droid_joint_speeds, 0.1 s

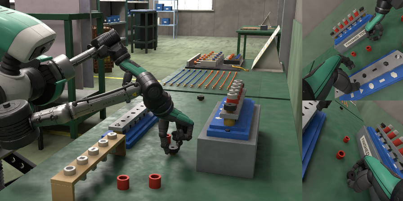R joints 114 27 -76 61 100 -71 -26, 712 -87 19, -1 0 -100, 53 85 -1, 14, tips 15 26 123, 15 67 125, 6 43 73, -10 41 65, -22 39 58. L joints 145 47 -96 115 84 -81 70, 548 99 98, 1 -5 -100, -100 0 -1, 49, tips 15 -15 124, 24 -78 126, 7 -79 125, -10 -41 60, -22 -39 55. Torso joints 79. Base. Camera 913 -1015 410, -26 93 -26, 96 28 0

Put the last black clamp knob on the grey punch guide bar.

[0.07, -0.05, 0.04, -0.09, 0.01, -0.08, -0.02, 1.00, 0.008, 0.071, -0.011, 0.012, -0.061, -0.014, 0.000, 0.000, -0.014, 0.000, 0.000, 0.000, 0.000, 0.000, -0.010, -0.11, 0.44, 0.00, -0.12, -0.10, 0.01, -0.43, 0.54, 0.000, 0.000, 0.000, 0.000, 0.000, 0.000, 0.000, 0.000, 0.000, 0.000, 0.007, 0.011, 0.009, -0.001, 0.011, 0.000, 0.000, 0.000, 0.00]
